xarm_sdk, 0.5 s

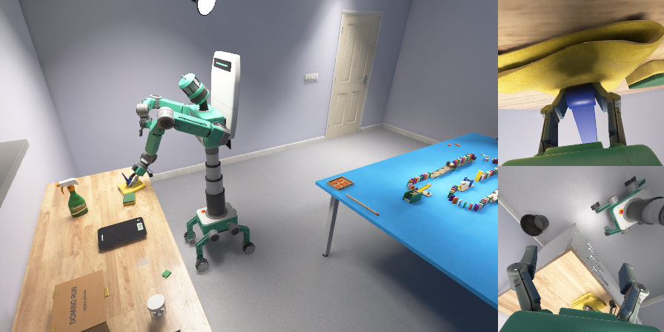R 431 -210 351, 0 0 -100, -71 71 1, 116. L 624 164 196, 71 16 -68, -22 98 0, 37. Base. Camera 588 1842 1103, -39 -80 -46, -90 44 0
right.set_servo_cartesian([430.8, -210.2, 351.1, 179.7, 0.0, -135.1])
right.set_gripper_position(848)
left.set_servo_cartesian([624.3, 163.8, 195.6, -180.0, 46.9, -167.2])
left.set_gripper_position(274)
base.move(0.0, 0.0, 0.0)

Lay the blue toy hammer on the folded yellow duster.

right.set_servo_cartesian([430.9, -210.3, 351.1, 179.7, 0.0, -135.1])
left.set_servo_cartesian([624.8, 164.9, 193.5, -180.0, 47.0, -167.2])
left.set_gripper_position(192)
base.move(0.1, 0.0, 0.0)
